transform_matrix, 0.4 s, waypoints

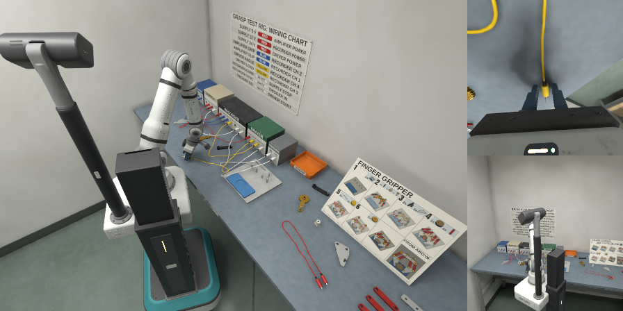R 316 -158 15, 15 30 -94, -89 46 0, 27. Base. Camera -780 -143 1015, 71 -19 -68, -25 -97 1
matrix: -0.433 -0.888 0.153 0.316 -0.837 0.459 0.297 -0.158 -0.334 0.001 -0.943 0.015; gripper: 0.027
base: 0.000 0.000 0.000

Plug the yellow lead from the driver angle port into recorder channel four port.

matrix: -0.434 -0.888 0.150 0.316 -0.837 0.459 0.296 -0.158 -0.332 0.003 -0.943 0.014; gripper: 0.000
